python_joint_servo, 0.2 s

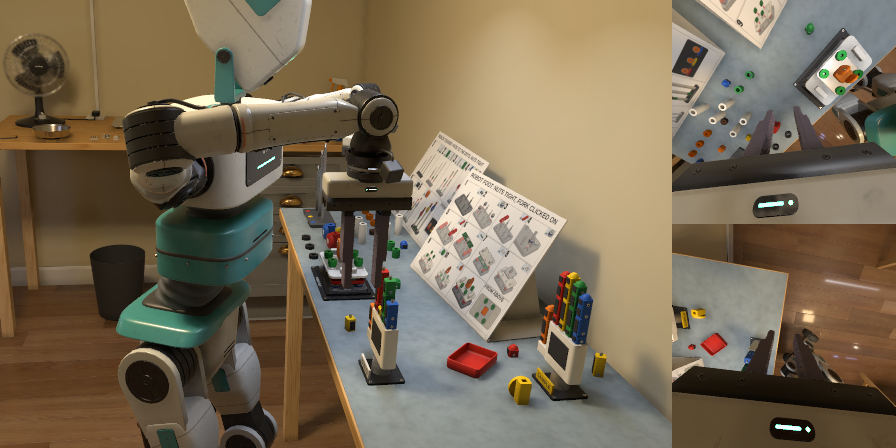R joints 138 57 -123 100 -65 95 100, 431 -331 1118, 0 0 -100, -90 -44 0, 36. L joints 112 101 -92 135 -79 107 20, 258 399 1031, 0 -1 -100, -26 -97 1, 36. Torso joints 390. Base. Camera 640 -1334 1553, -23 92 -32, 96 26 5
right.servo_j([2.412, 1.001, -2.153, 1.741, -1.128, 1.656, 1.747])
right.gripper.move(0.036)
left.servo_j([1.950, 1.768, -1.599, 2.349, -1.370, 1.860, 0.351])
left.gripper.move(0.036)
torso.move(0.390)
base.move(0.000, 0.000, 0.000)

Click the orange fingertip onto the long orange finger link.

right.servo_j([2.412, 1.001, -2.154, 1.741, -1.130, 1.656, 1.747])
left.servo_j([1.869, 1.941, -1.547, 2.256, -1.454, 1.875, 0.183])
